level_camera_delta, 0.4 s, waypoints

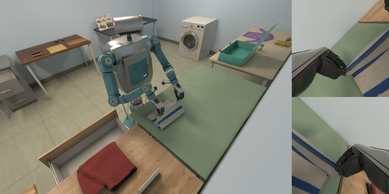R 52 805 704, 4 100 -5, 64 -7 -77, 1, tips 15 41 122, 19 58 125, 3 55 124. L 222 805 856, 4 100 -5, -65 7 75, 0, tips 16 -40 123, 24 -52 126, 5 -51 125. Base. Camera 1745, -4 67 74, 100 7 0

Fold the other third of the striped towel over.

R482516521499500499499t503522490i501483493m501492496 L482516522499500499500t502475488i495519491m500509495
